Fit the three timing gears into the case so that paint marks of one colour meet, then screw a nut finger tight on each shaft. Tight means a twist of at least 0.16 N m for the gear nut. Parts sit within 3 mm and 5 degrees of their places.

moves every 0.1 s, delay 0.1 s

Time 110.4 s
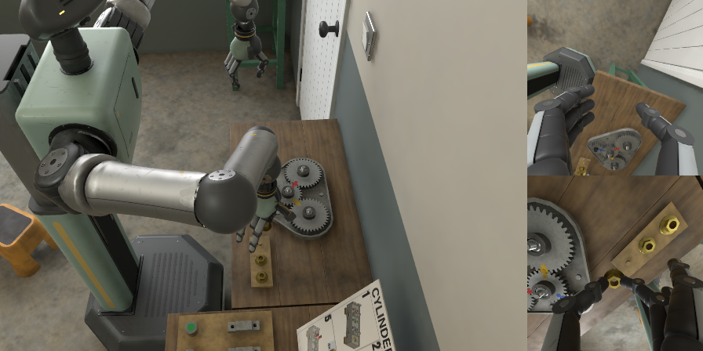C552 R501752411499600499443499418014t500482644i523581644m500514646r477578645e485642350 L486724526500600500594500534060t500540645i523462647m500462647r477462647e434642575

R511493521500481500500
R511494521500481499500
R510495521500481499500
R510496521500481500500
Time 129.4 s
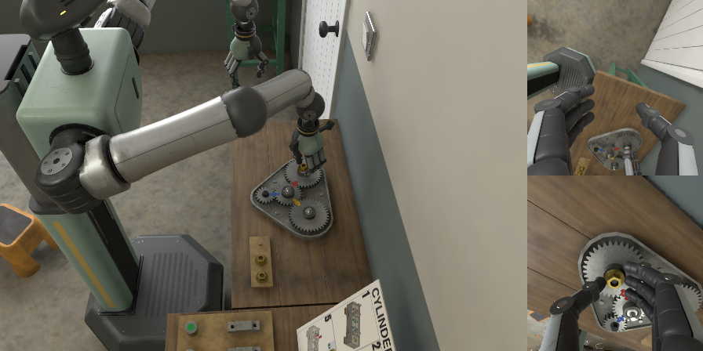C552 R529756462500600499565499424024t500479645i523521647m500521647r477520646e488650407 L486724526500600500594500534060t500540645i523462647m500462647r477462647e434642575

Rt500506500i500495500m500495500r500495500
Rt500501499i500495500m500495500r500495500
Rt500500499i500495500m500495500r500495500
Ri500495500m500499500r500495500
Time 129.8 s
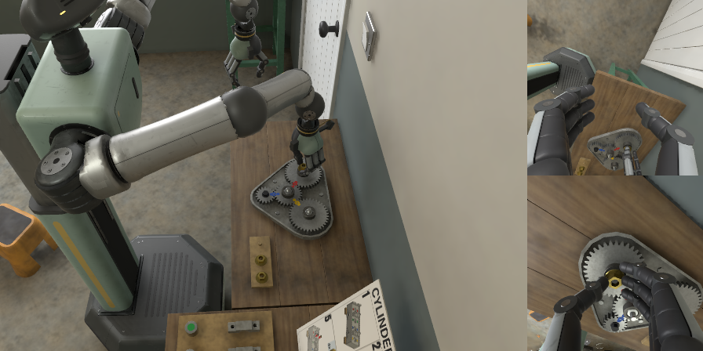C552 R529756462500600499565499424018t500481645i523513647m500516647r477513647e488650407 L486724526500600500594500534060t500540645i523462647m500462647r477462647e434642575

Ri500495500r500495500
R499500499i500495500m500501499r500495500
Ri500495500r500495500
Ri500495500r500495500
Ri500499500m500499500r500500499
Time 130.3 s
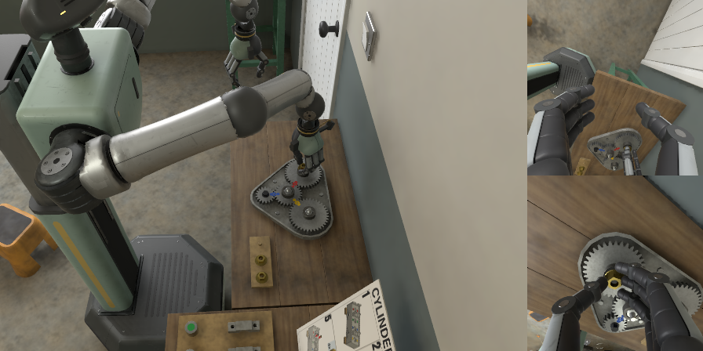C552 R529756462500600499565499424018t500481645i523508647m500517646r477508647e488650407 L486724526500600500594500534060t500540645i523462647m500462647r477462647e434642575

R499499498500501500500t500507497i500498498m500496499r500498498
R499499498500506500500t500513495i500496497m500493498r500496497
R499499499500513500500t500516493i500494496m500491497r500494497
R499499499500522500500t500515494i500495498r500495498
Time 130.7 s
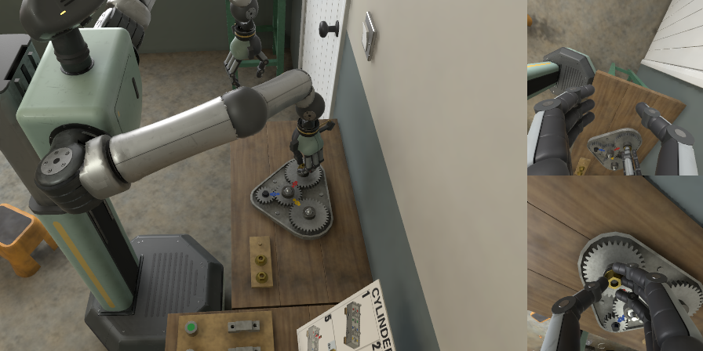C552 R529756462500600499560499420017t500483644i523504645m500517647r477505644e488651406 L486724526500600500594500534060t500540645i523462647m500462647r477462647e434642575

R499499498500530500500m500489496
R500499498501538500500
R499499498501544500500t500512495m500488496
R499499498500545500500m500487496
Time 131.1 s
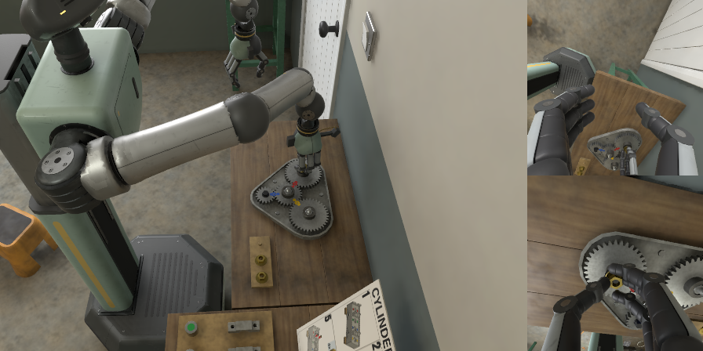C552 R529756463500600500514500401016t500484644i523500643m500518647r477501643e490656404 L486724526500600500594500534060t500540645i523462647m500462647r477462647e434642575

R499499499500546500500
R498499499500546499500
R498499499500546499500m500486495e501508500
R498499499501546500500
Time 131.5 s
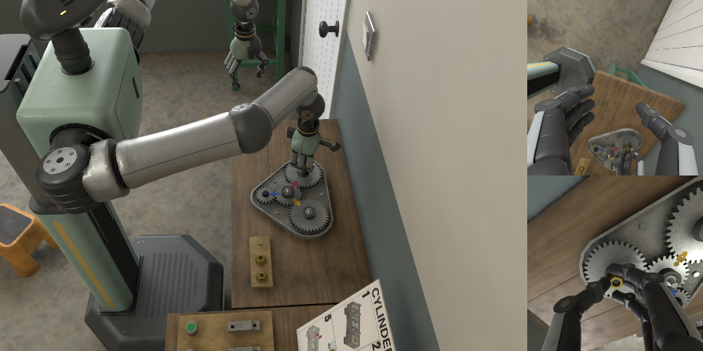C552 R529756463500600499447499415016t500485644i523500643m500518647r477501643e491660404 L486724526500600500594500534060t500540645i523462647m500462647r477462647e434642575

R498499499501545500500e500503501
R498499499500546500500e499500503
R498499500500546500500e499500504
R498499500500546499500e499500502
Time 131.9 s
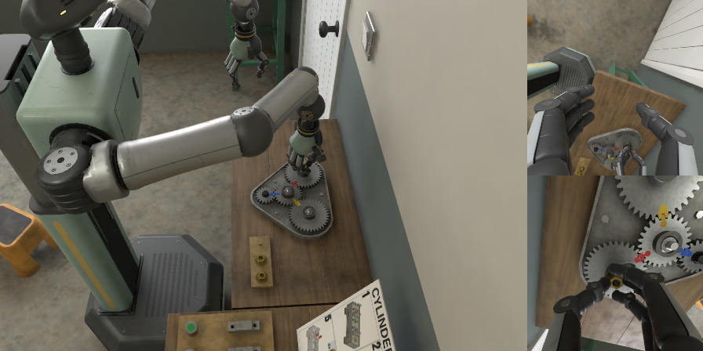C552 R529756462499600500405499468016t500485644i523500643m500518647r477501643e491661403 L486724526500600500594500534060t500540645i523462647m500462647r477462647e434642575

R498499500500546499500e500501502 Le501499499
R498499501501546500500e500501502
R498499501501546500500e500499503
R498499501500545499500 Le501502500
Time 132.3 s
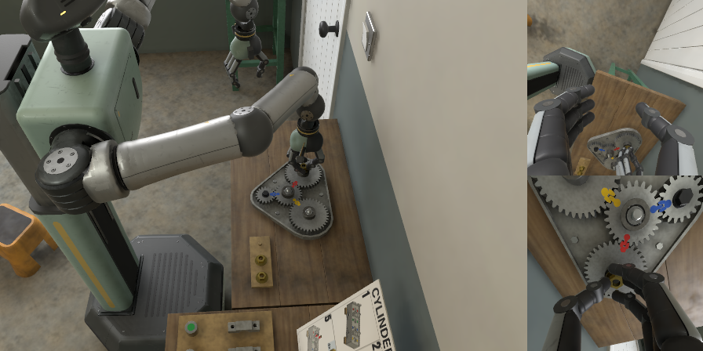C552 R529756462499600500407499536016t500485644i523500643m500518647r477501643e491660403 L486724526500600500594500534060t500540645i523462647m500462647r477462647e435640575

R498499501500546499500e499503503
R499499501500546500500e499500503
R499499502500546500500e498498505
R499499502500546499500t500511496i500499500m500486495e499501503
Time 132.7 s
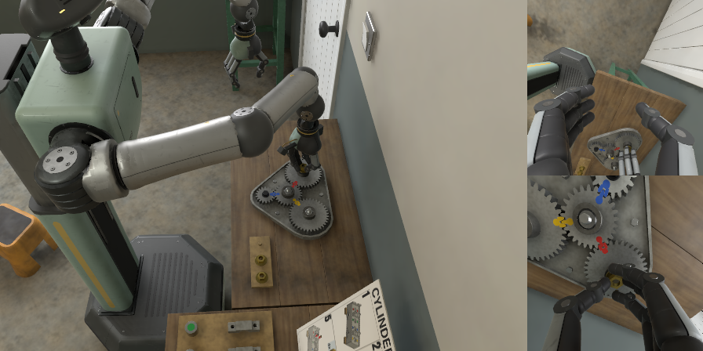C552 R529756462499600500452500588016t500484644i523500643m500518647r477501643e491661403 L486724526500600500594500534060t500540645i523462647m500462647r477462647e434642575

R499499502500546499500e499501503
R500499501500547499500e499500503
R500499501500546500500e500501503
R500499501501546500500e500501503
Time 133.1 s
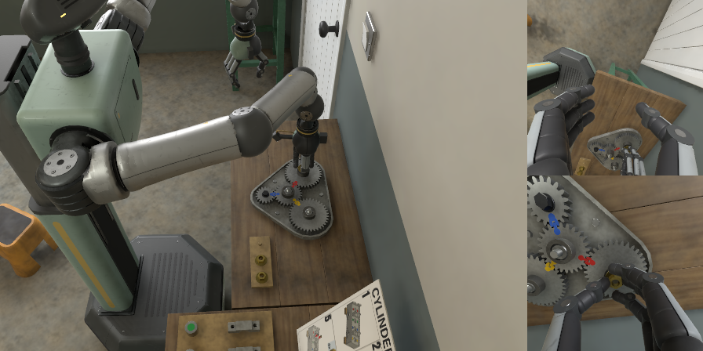C552 R529756462500600500519500598016t500484644i523499643m500518647r477501643e491661404 L486724526500600500594500534060t500540645i523462647m500462647r477462647e434642575

R500499501501546499500
R501499500500546499500t500513495r500499500e499502503
R501499500500545500500e498499505
R501499500500540500500e499500504
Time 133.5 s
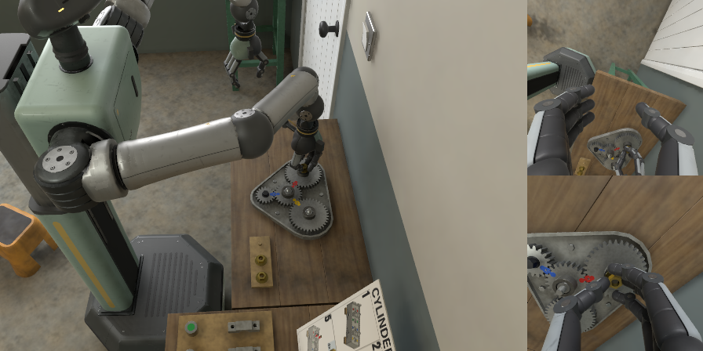C552 R529756462500600500577500563016t500484644i523499643m500517647r477500643e491661403 L486724526500600500594500534060t500540645i523462647m500462647r477462647e434642575

R501499499500534500500
R501499499500525499500
R501499499500517499500
R501499499500509500500
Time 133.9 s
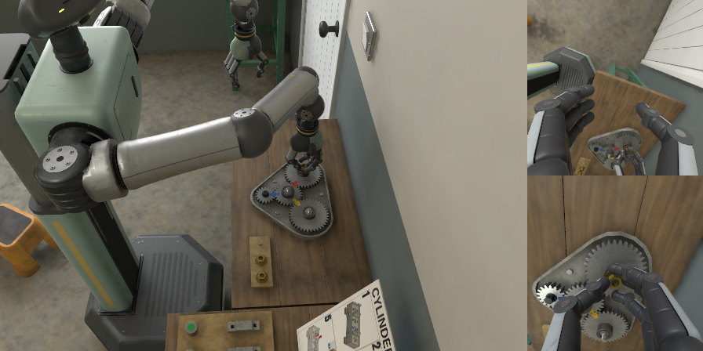C552 R528756462500600500597500522016t500484644i523499643m500517647r477500643e491663403 L486724526500600500594500534060t500540645i523462647m500462647r477462647e434641575

hold
Rm500486494
hold
Rt500510496m500489496
Rt500503499m500496499
Rt500499500m500501500
Ri500501500r500501500
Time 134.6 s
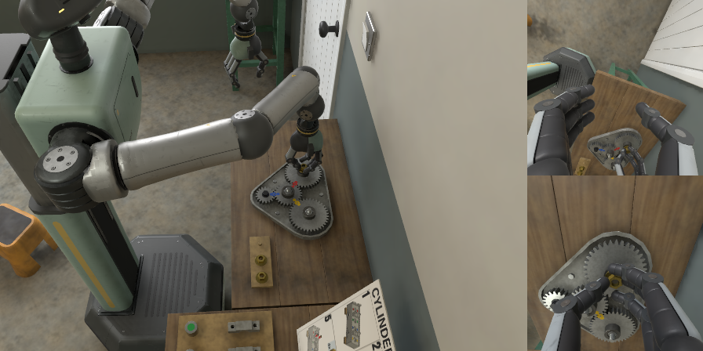C552 R529756462500600499599500517017t500482645i523499643m500517647r477500643e491663403 L486724526500600500594500534060t500540645i523462647m500462647r477462647e434641575

Ri500502500m500502500r500502500
Rt500500499m500502500
Rt500498499i500504500m500504500r500504500
Rt500494500i500511502m500506500r500511502
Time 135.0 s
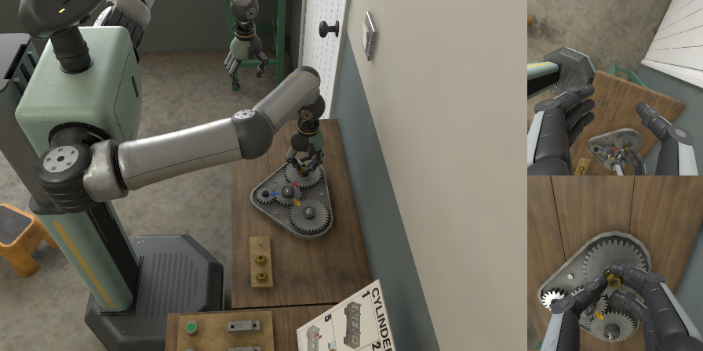C552 R529756462500600499598500517022t500480645i523501643m500519647r477502643e491663403 L486724526500600500594500534060t500540645i523462647m500462647r477462647e434641575

Rt500489500i500519503m500509500r500520503
Rt500488500i500521503m500508500r500520503
Rt500493500m500504500r500515502
Rt500499500i500509501m500501500
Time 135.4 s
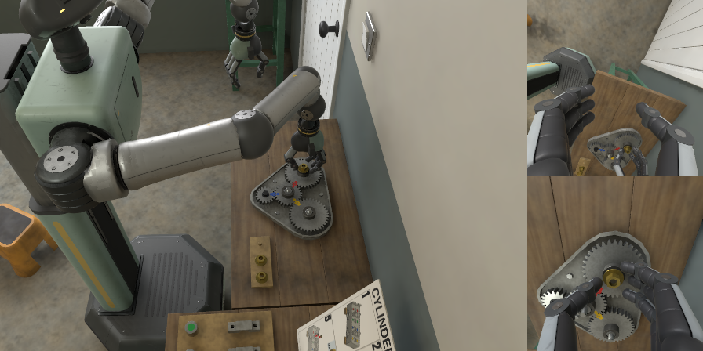C552 R529756462500600499598500518040t500470645i523522646m500528647r477522646e491663403 L486724526500600500594500534060t500540645i523462647m500462647r477462647e434641575

Rt500502500m500498499
Rt500503500r500502500
Rm500498500
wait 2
R499499499500494500500
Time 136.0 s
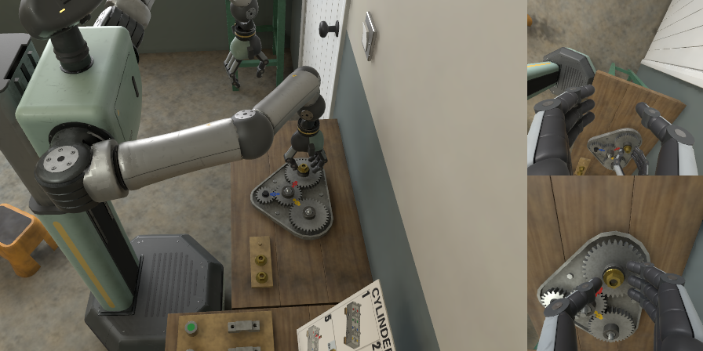C552 R529756462500600499598500518036t500472645i523525647m500526647r477525646e491663403 L486724526500600500594500534060t500540645i523462647m500462647r477462647e434641575

R499499499500487500500
R499499500501480500500
R498500499501472500500
R498499498500464499500e498489504
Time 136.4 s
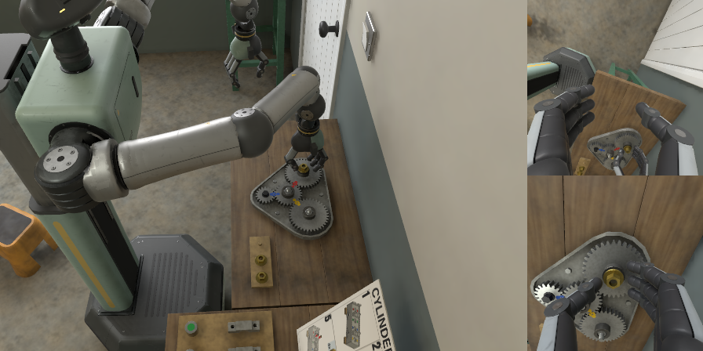C552 R529756463500600500591500541036t500472645i523525647m500526647r477526646e491661403 L486724526500600500594500534060t500540645i523462647m500462647r477462647e434641575

R499498499500457499500
R499498500500452500500
R498500499500450500500
R498500499500449500500e495486507
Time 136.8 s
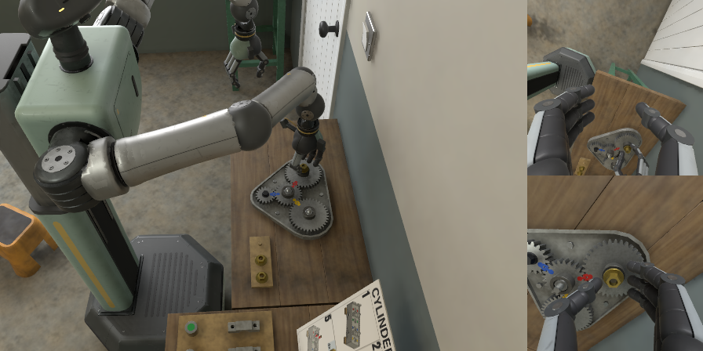C552 R529756463500600500555500583036t500472645i523525647m500526647r477526646e490657405 L486724526500600500594500534060t500540645i523462647m500462647r477462647e434641575

R499499499500449500500e496491507
R499498499500449500500e498498504
R499499498500449500500e499500502
R499500498500449500500e500502502
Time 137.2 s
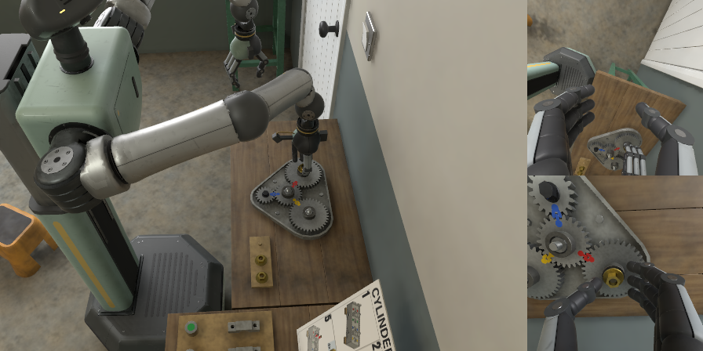C552 R529756463500600500472500596036t500472645i523525647m500526647r477526646e489653406 L486724526500600500594500534060t500540645i523462647m500462647r477462647e434642575

R499499498500448500500e500503502
R499499498500449500500e500503501
R499499499500448500500e500503502
R499498499500449500500e499500503
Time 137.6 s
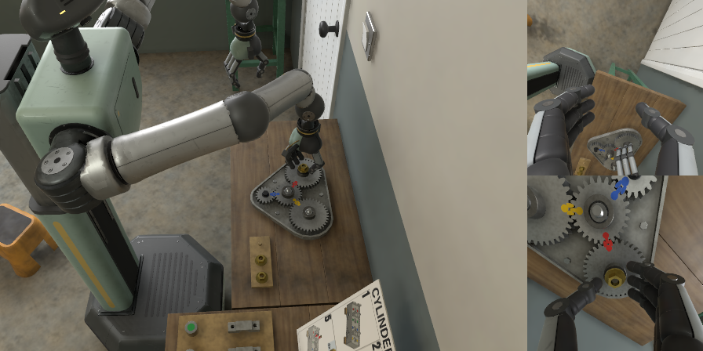C552 R529757463500600500413500549036t500472645i523525647m500526647r477526646e489653406 L486724526500600500594500534060t500540645i523462647m500462647r477462647e434641575

R498500499500448500500e499500503
R498500499500449500500e500502502
R499499499500449500500e500502502
R499499498500450500500e499501502
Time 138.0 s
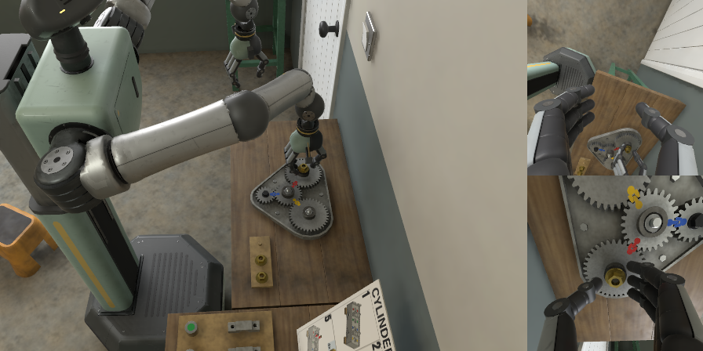C552 R529757463499600500404499473036t500472645i523525647m500526647r477526646e489653406 L486724526500600500594500534060t500540645i523462647m500462647r477462647e434641575

R499499498500449500500e499500502
R499499499500449500500e499501502
R499499499500448500500e500503501
R499499499500448500500e500504501
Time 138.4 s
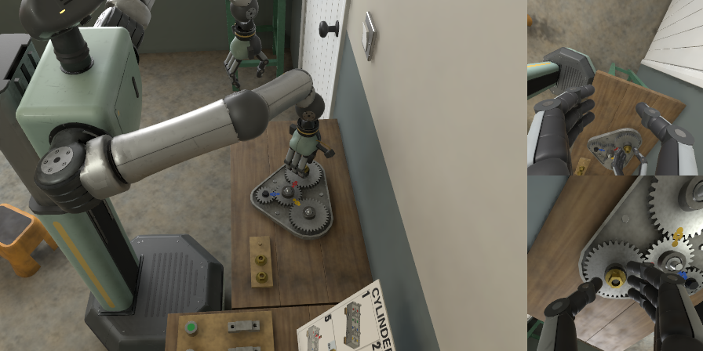C552 R529757463500600499451499413036t500472645i523525647m500526647r477526646e489653406 L486724526500600500594500534060t500540645i523462647m500462647r477462647e434642575

R500499499500449500500e500501502
R499499499500451500500e499501503
R499499499500454500500e500503501
R499500499500460500500
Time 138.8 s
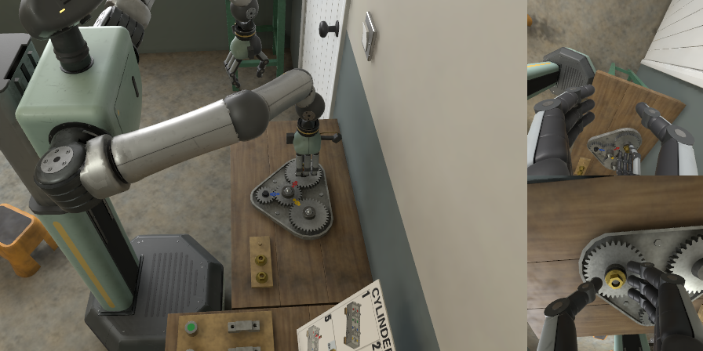C552 R529757463500600499524499403036t500472645i523525647m500526647r477526646e489653406 L486724526500600500594500534060t500540645i523462647m500462647r477462647e434642575

R500498499501468500500e499499502
R499499499500477500500e500503501
R499499499500484500500
R499500499500492500500
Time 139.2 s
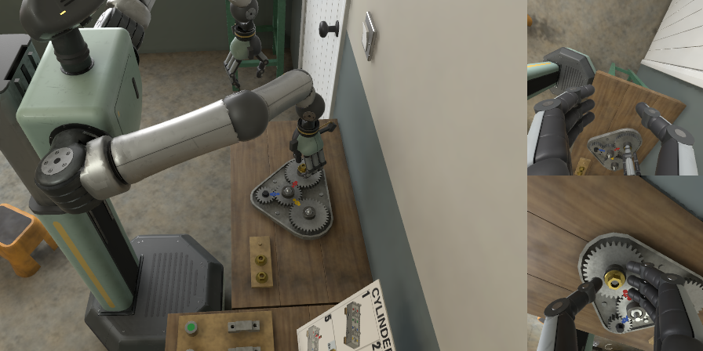C552 R529756463500600499563499422036t500472645i523525647m500526647r477526646e489652406 L486724526500600500594500534060t500540645i523462647m500462647r477462647e434641575

R499499499500497500500
hold
R499499499
Rt500501500i500498500m500498500r500499500
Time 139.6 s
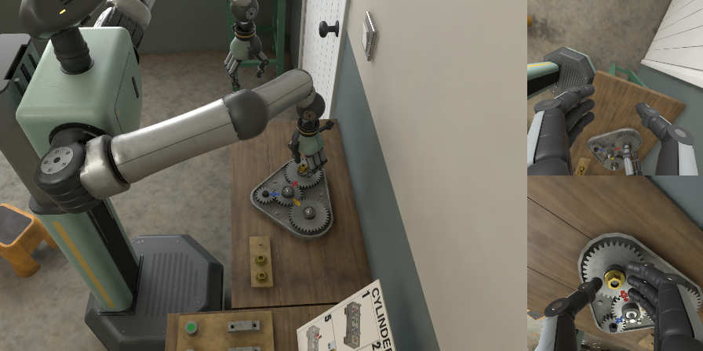C552 R529757463500600499567499426036t500472645i523525647m500526647r477526646e489652407 L486724526500600500594500534060t500540645i523462647m500462647r477462647e434642575

R498499498t500505500i500495500m500495500r500496500
Ri500495500m500495500
Rt500505500i500495500m500495500r500496500
Rt500505500i500495500m500495500r500496500
Rt500505500i500495500m500495500r500496500
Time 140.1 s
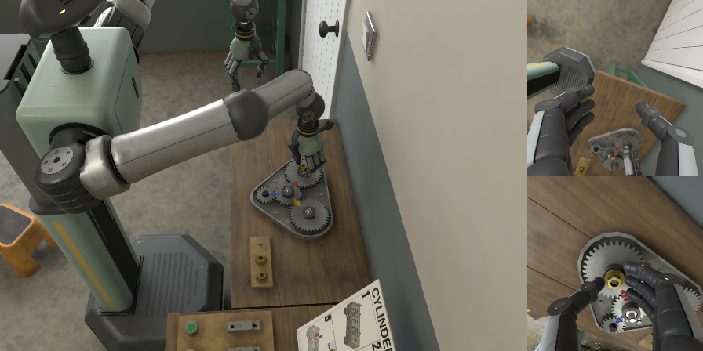C552 R529756462500600499567499425026t500477645i523520647m500520647r477522646e489652406 L486724526500600500594500534060t500540645i523462647m500462647r477462647e434642575

Rt500504500i500495500m500495500r500496500
Rt500504500i500495500m500494500r500496500
Rt500504500i500495500m500499500r500496500
Rt500499500i500495500r500496500
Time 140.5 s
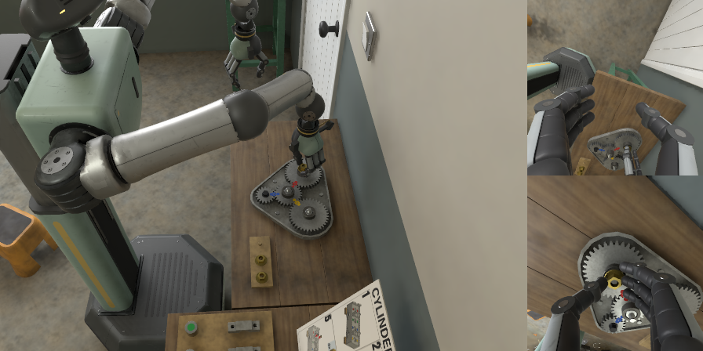C552 R529756462500600499567499425018t500481645i523514647m500516647r477517646e489652406 L486724526500600500594500534060t500540645i523462647m500462647r477462647e434642575

Rt500499500i500495500r500496500
Ri500494500r500496500
Ri500494500r500496500
Ri500495500r500496501
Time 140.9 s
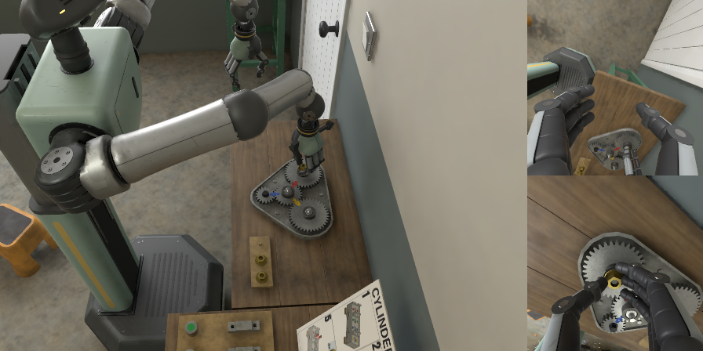C552 R529756462500600499567499425019t500480645i523508647m500517647r477513646e489652406 L486724526500600500594500534060t500540645i523462647m500462647r477462647e434642575

Rr500496501
R499499499500501500500r500495500
R499499499500506500500r500494500
R498499499501511500500t500507498i500496498m500495498r500497498
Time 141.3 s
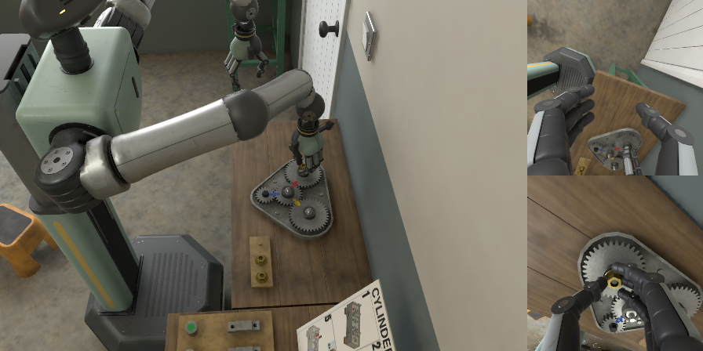C552 R529756462500600499565499424019t500480645i523505647m500517647r477508647e489652406 L486724526500600500594500534060t500540645i523462647m500462647r477462647e434642575

R498499499501518500500t500512495i500493497m500492497r500496497
R499499499500525500500t500516493i500492496m500489496r500494496
R499499499500532500500t500515494
R499499499500539500500m500488496r500497499
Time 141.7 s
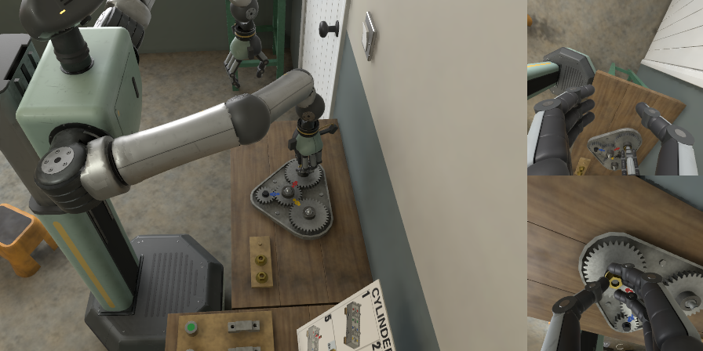C552 R529756463500600500545500410017t500483644i523499644m500517647r477503644e489654405 L486724526500600500594500534060t500540645i523462647m500462647r477462647e434642575

R499500499500544500500t500512496m500487496
R499500498500546500500t500512495i500499500m500485495
R499500498500548500500
R498500499500548500500e501508500
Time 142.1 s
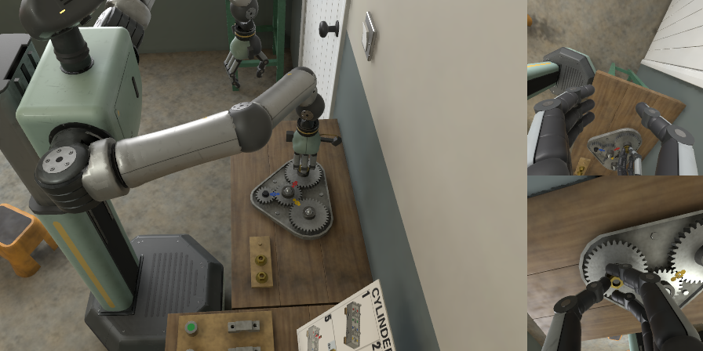C552 R529756463500600499473499404016t500485644i523496643m500519648r477500643e491661404 L486724526500600500594500534060t500540645i523462647m500462647r477462647e434642575

R498500499501548500500e500502500
R497500499501547499500
R497500499500548499500e500501501
R497500499500548500500e499497504
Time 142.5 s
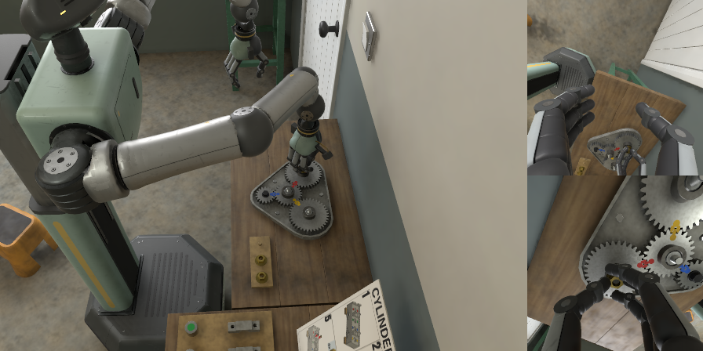C552 R529757463500600500416500446016t500485644i523496643m500518647r477500643e491661403 L486724526500600500594500534060t500540645i523462647m500462647r477462647e434642575

R497500500501548500500e499500502
R497500500501547500500e500502501
R497499500501548500500e500503502
R498500500500547499500e499502503 Le501501500
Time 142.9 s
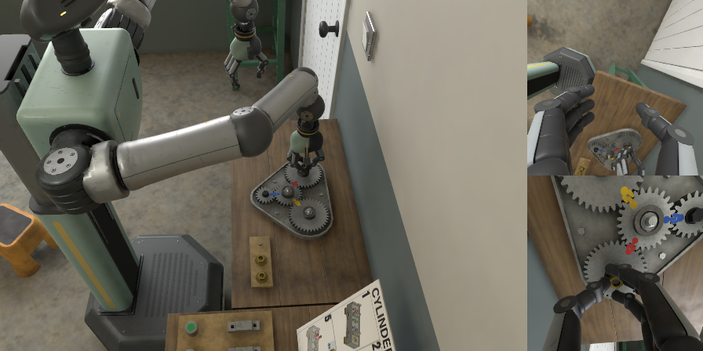C552 R529757462499600500401499517016t500484644i523496643m500518648r477500643e491661403 L486724526500600500594500534060t500540645i523462647m500462647r477462647e435640575

R498500500500547499500e498501503 Le499508499
R498499501500548499500e499503502 Le498510499
R498500501500547500500e498502502 Le498507498
R499500500501548500500e499502502 Le498506498
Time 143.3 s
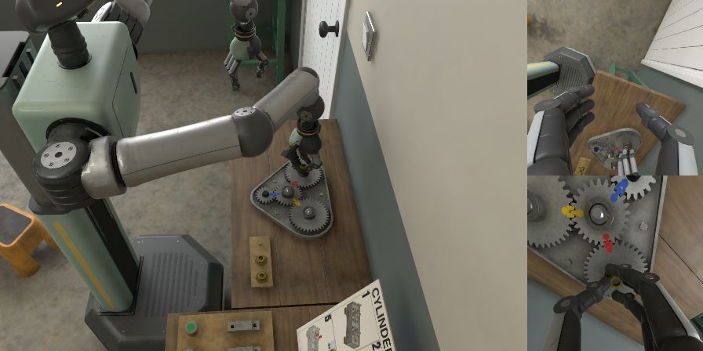C552 R529757462500600500437500578016t500484644i523496643m500518647r477500643e491661403 L486724526500600500594500534060t500540645i523462647m500462647r477462647e435640576

R499500500500547499500e498501502 Le498506498
R499500500500547499500e498499504 Le498506498
R499500501500549500500e498500504 Le498506498
R500500500500548500500e498502504 Le498506498
